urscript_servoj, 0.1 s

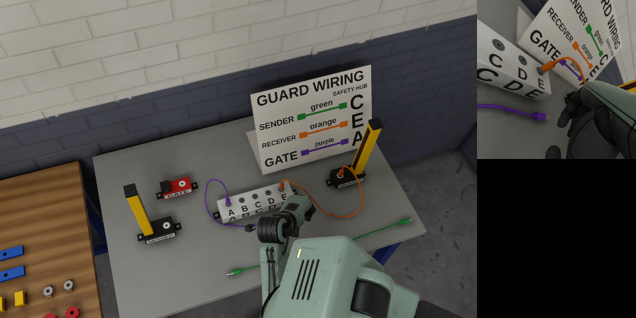R joints 60 -4 126 -32 -85 9, 197 -429 44, -34 -15 -93, 14 -98 11, 19, tips 22 30 129, 23 83 130, 8 53 90, -13 49 80. Torso joints 650. Base. Camera 98 188 1376, 24 -47 -85, -89 -45 -1
servoj([1.0431, -0.0745, 2.1923, -0.5504, -1.4802, 0.1507])
rq_move(213)
set_thumb([0.022, 0.030, 0.129])
set_index([0.023, 0.083, 0.130])
set_middle([0.008, 0.053, 0.090])
set_ring([-0.013, 0.049, 0.080])
set_torso([0.650])
set_base([0.000, 0.000, 0.0000])

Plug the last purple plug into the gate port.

servoj([1.0446, -0.0696, 2.1787, -0.5531, -1.4751, 0.1501])
set_index([0.022, 0.083, 0.130])
set_middle([0.008, 0.052, 0.090])
set_base([0.000, 0.000, -0.0002])
